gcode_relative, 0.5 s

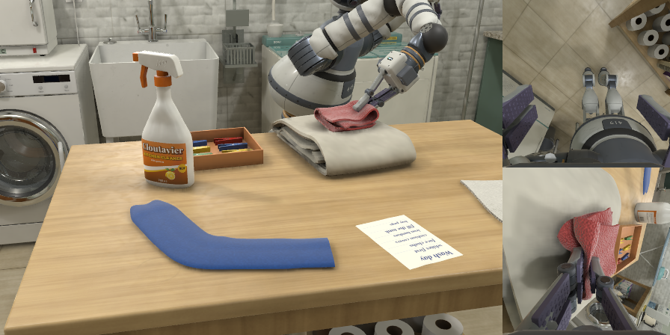R 327 -478 955, -45 -60 -66, -40 -53 75, 6. L 287 102 1062, 0 0 -100, 0 -100 0, 120. Camera 773 -1603 1296, -52 76 -39, 83 56 0

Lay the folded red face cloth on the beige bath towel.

T1 G91 G1 X-4.3 Y-9.1 Z4.5 A0.2 B-0.1 C0.0 S30.3
T2 G91 G1 X0.0 Y-0.1 Z0.0
